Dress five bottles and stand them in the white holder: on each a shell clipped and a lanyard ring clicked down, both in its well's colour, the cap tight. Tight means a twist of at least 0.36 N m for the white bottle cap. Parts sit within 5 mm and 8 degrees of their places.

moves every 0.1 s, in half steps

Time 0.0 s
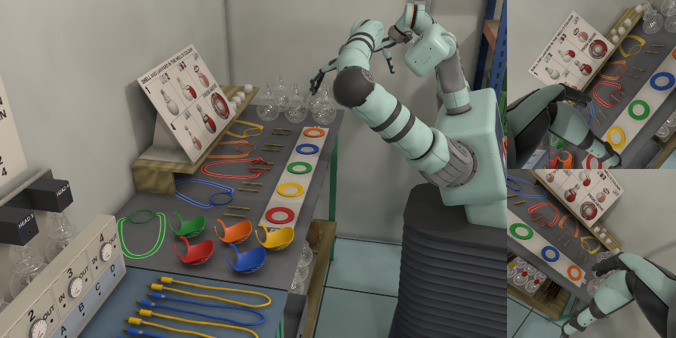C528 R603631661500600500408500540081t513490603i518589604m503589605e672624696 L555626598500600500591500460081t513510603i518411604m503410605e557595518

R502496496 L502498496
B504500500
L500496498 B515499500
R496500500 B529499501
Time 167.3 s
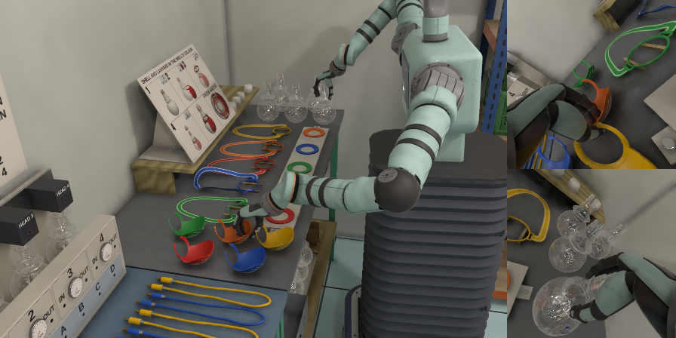C528 R567673723500600500430500571045t513509605i520567606m505566606e638579715 L491696523483599503597517481009t513472605i520450606m505451606e570633466

Rt500504500i500495500m500495500 Lt500495499i500507499m500506499
Rt500504500i500495500m500495500 Lt500494500i500507500m500506500
Rt500504500i500494500m500494500 Lm500505500
Rt500504500i500494500m500494500 Lt500494498i499503498m500503498
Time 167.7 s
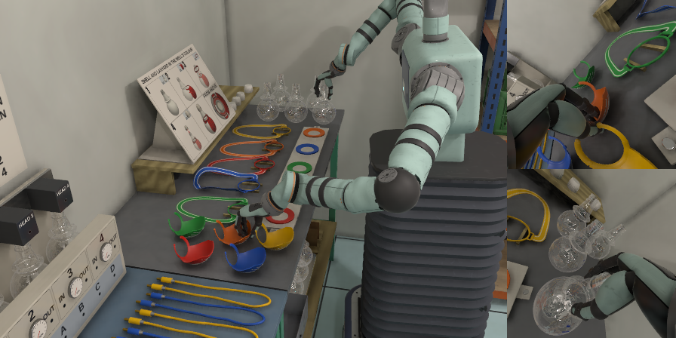C528 R567673723500600500430500571037t513512605i520561606m505561606e638579715 L491696523483599503597517481002t513470606i521455606m505455607e570633466

Rt500499500i500494500m500500499 Lt502484493i498507496m499507495
Rt500505499i500498499m500497499 Lt503476488i497511494m499511492
Rt501516497i499494498m500493497 Lt503475488m499512493
Rt501522496i499493498m500490497 Lt503477488
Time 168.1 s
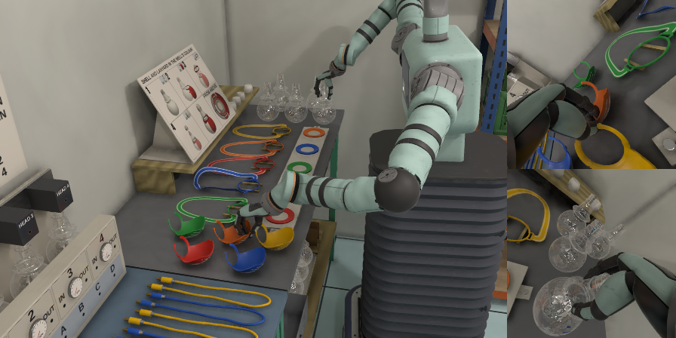C528 R567673723500600500430500571034t513513604i520559605m505560605e638579715 L491696523483598503597517481000t513467604i521457605m506455605e570633466

Rt501520496i499492498 Lt503477489
Ri499491498m499490497 Lm498511494
hold
hold
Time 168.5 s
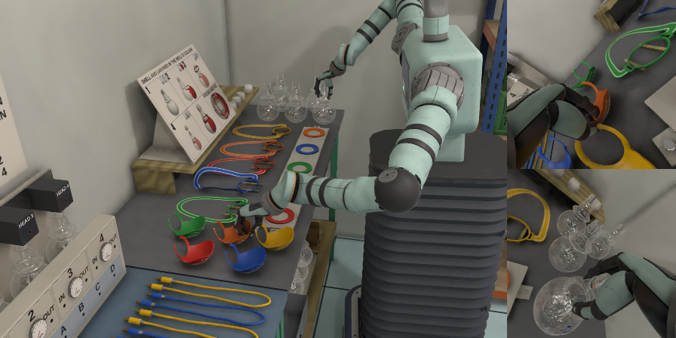C528 R567673723500600500430500571033t513514604i520559605m505560605e638579715 L491695523483598503597518481000t512468604i521458604m504455605e570633466

R502462498 L502466498
R498426494 L504432502502500498500e491450485
R482416473496500502500 L515416521510500495500
R463422448490498505500t502522495i499490497m500489496 L527412546521500491500
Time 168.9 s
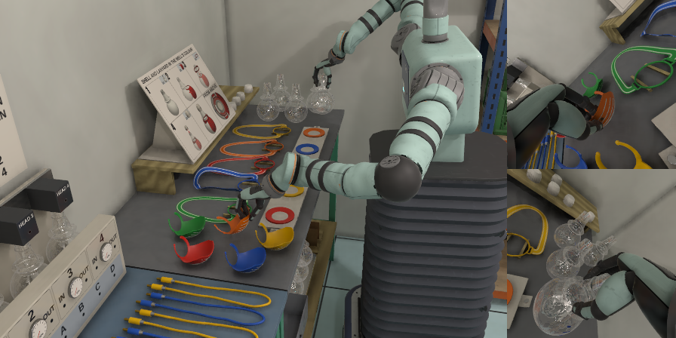C528 R564659718499600498430501571033t513514604i520558605m505559605e642574712 L494681527485598509597516482000t512466603i521457605m503457604e569624464

R444434428479494513500t502524494i498489497m500487496 L536418570531500490500
R431448418471490516500t503527493i498487497m500486495 L541428589539500486500
R425454413465486520500i498488497 L540430597545502485500
R423456413463484522500 L542432599549504487500
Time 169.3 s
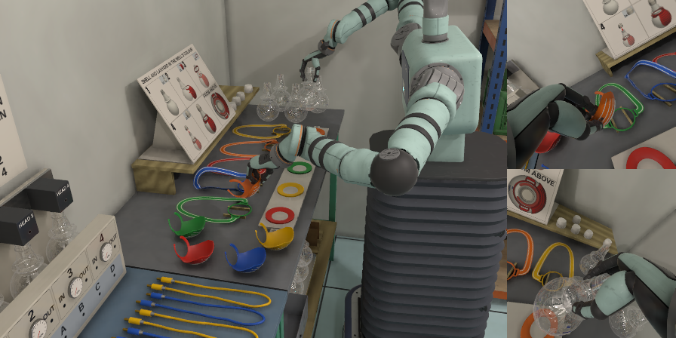C528 R548647699487596475424507564032t513514604i520558605m505559605e639576713 L502665547494592538598512486000t512466603i521457605m503457604e567621464

R423454413460484524500 L542432597553504487500
R423452413456484525500 L540432597555504485500i496511495m501509495
R421452415454482527500 L540432597555504485500
R419452419454482527500 L540432595555506487500
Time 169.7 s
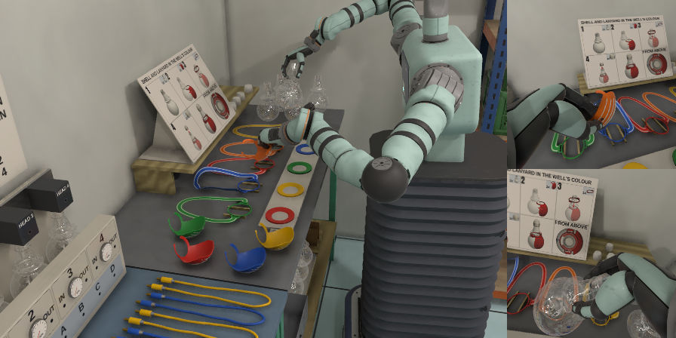C528 R530637679477579444414511550032t513514604i520558605m505559605e630582717 L511650570505570571599507487000t513465603i521457605m506457604e564627468

R419452421454482527500 L542432595557506488500
R421450421452482529500e431538508 L544432595557506488500
R425452423454482527500e424540501 L544434593555506487500
R428454427456482525500 L546434591553506487500
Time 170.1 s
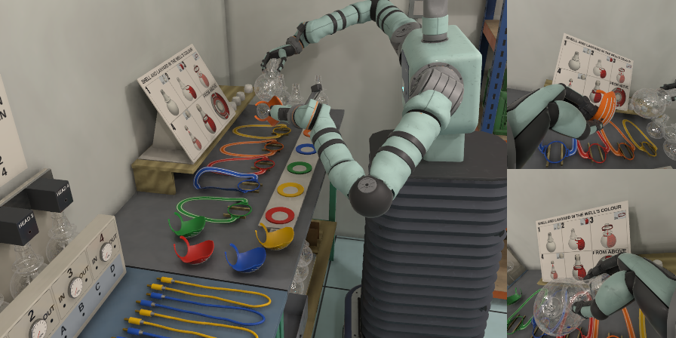C528 R514627663475554420407509536032t513514604i520558605m505559605e615590718 L520637589513540591599503485000t513465603i521457605m506457604e561644479

R436460436458484523500 L545438587549506489500
R443466442463488520500 L543442583545506491500
R451472449469488518500 L539448577541506491500e510566599
R459476455473490516500t501526493 L530454568537506492500e510550591
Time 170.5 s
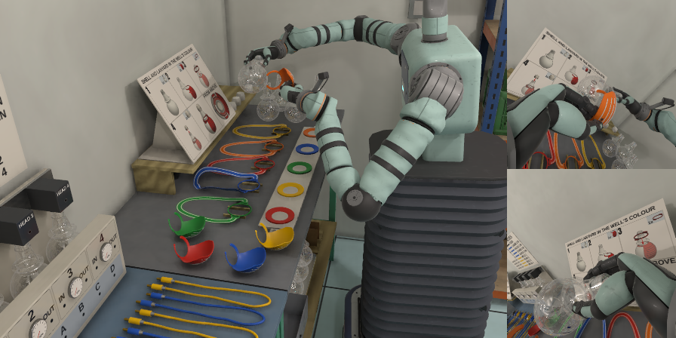C528 R500618649480524405402502521032t513514604i520558605m505559605e600607716 L529622610520502598598501480000t513465603i521457605m506457604e561661501

R466480464475492510500 L510464557528506494500
R474484468482492507500 L489476543522508495500
R485492481490496505500t501523494i499490497m500488495 L472486524514504497500
R497496492496500502500t501518496i499492498m500490496 L465494508t505479490
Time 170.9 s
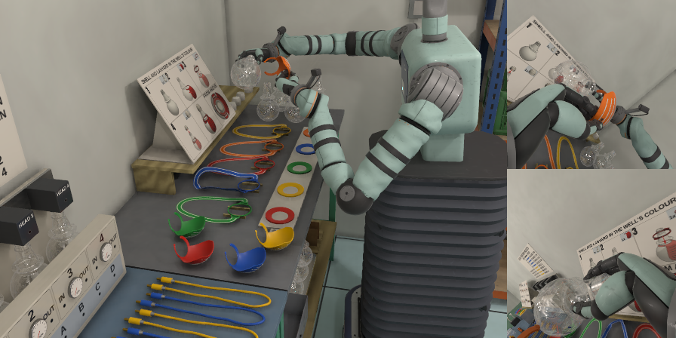C528 R495615644484512402401500517032t512514604i520558605m505559605e593620712 L526617619523488596597501476000t513465603i521457605m506457604e560664513

L480496501
Rm500490497
Rt501519496 L502496498
hold
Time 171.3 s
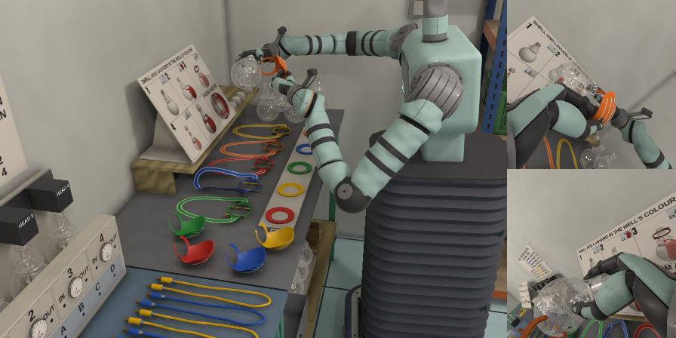C528 R495615644483512402401500517032t512514604i520558605m505559605e593620712 L524617619523488597597501477000t513465603i521457605m506457604e558663514

hold
hold
R502496494
hold
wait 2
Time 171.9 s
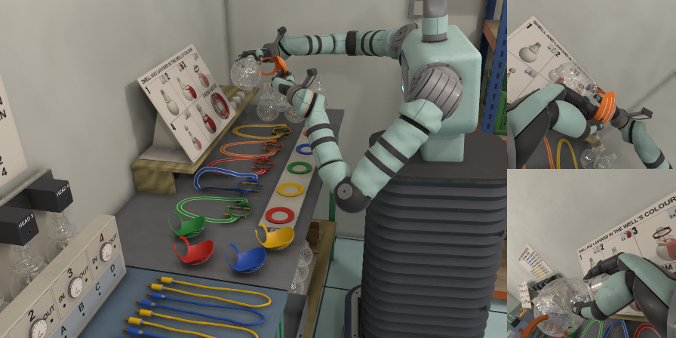C528 R495615643483512402401500517032t512514604i520558605m505559605e593619712 L524617619523488597597501477000t513465603i521457605m506457604e558663514

L496498502498500500500
L490498505
L488498505496500500500
L488496505496498500500
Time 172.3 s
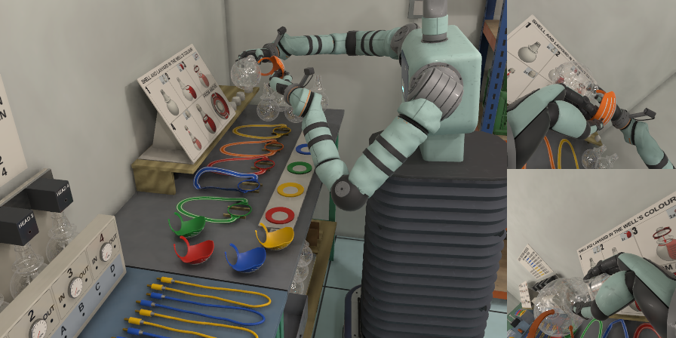C528 R495615643483512402401500517032t512514604i520558605m505559605e593619712 L522617621523489597597500477000t513465603i521457605m506457604e556661514

L486496503
L488498501
L488498499
L486496499500496500500
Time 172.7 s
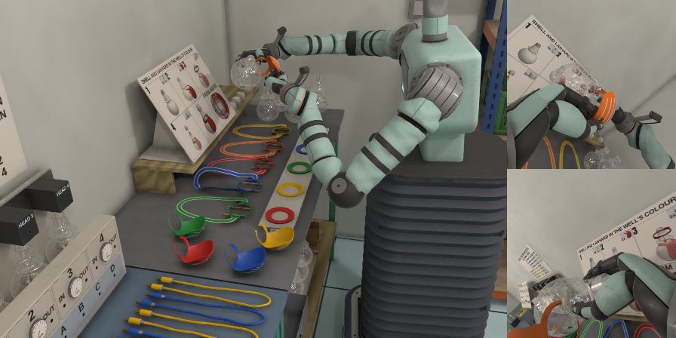C528 R495615643483512402401500517032t512514604i520558605m505559605e593619712 L518617622522490597597500477000t513465603i521457605m506457604e554660515

L488496501500492498500
L490498499500486498500
L488498499500478498500
R504496496t503518496m500489496 L488498499500474496500
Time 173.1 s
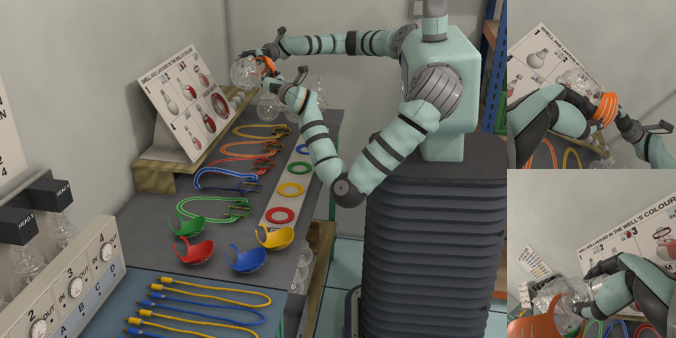C528 R495615643483512402401500517032t512514604i520558605m505560605e593619712 L515617622512490599599498488000t513465603i521457605m506457604e558664521

Rt504521495i498490497m500487495 L488496499498472496500e531526550
Rt504523495i498489497m499486495 L486496499498472496500e523516544
Rt503525493i498487496m499485494 L486498497500472496500e518512537
R502498496 L488498497500476498500t504482491i496510495m498508495e510506529
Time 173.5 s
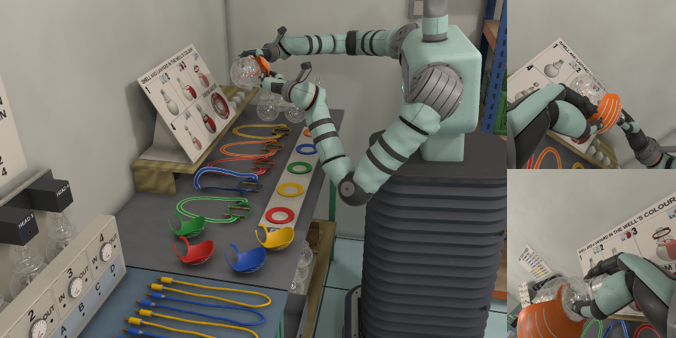C528 R495615644483512402402500517032t514515604i520559605m505560605e593619712 L511618622491491599600495508000t514465603i521457605m506456605e564668530

L492496499500486498500t504480489i496512494m498510494e503502518
Rt501524494m500484494 L498496500
Lt505479490m499509495
Li496511495
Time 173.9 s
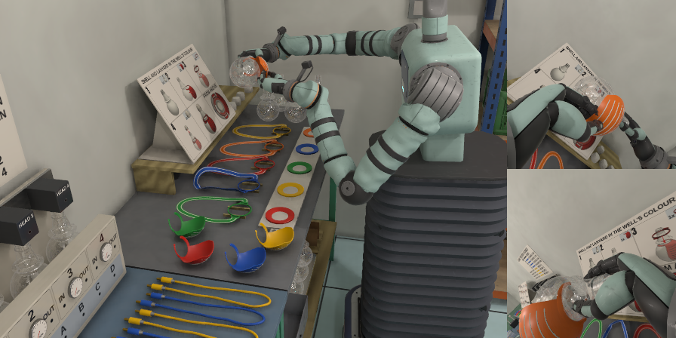C528 R495615644483512402402500517031t513516604i520559605m505561605e593619712 L510618622486491599599494514000t513466603i521457605m506456604e564669532

Lt503484493i497508496m499507496
Lt501494498i499503499m500502499e494496498
L500496498t501501500i501500500m500499500
Lt501501500i501499500m500499500e492494496
